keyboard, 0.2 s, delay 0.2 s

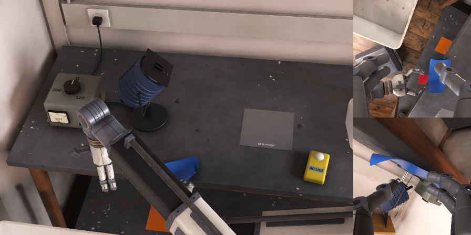R -87 1418 1028, -18 35 92, -77 54 -35, 43, tips 0 -29 144, 12 31 146, -12 31 146. L -261 1210 935, 0 100 0, -17 0 99, 70, tips 0 45 145, 12 -43 147, -12 -43 147. Camera 1453, -4 73 69, 100 6 0

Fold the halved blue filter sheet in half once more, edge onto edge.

R> d1 r8 w12 e7 j11 x8 thumb 0 4 0 index 0 -3 0 middle 0 -3 0 L> s1 q4
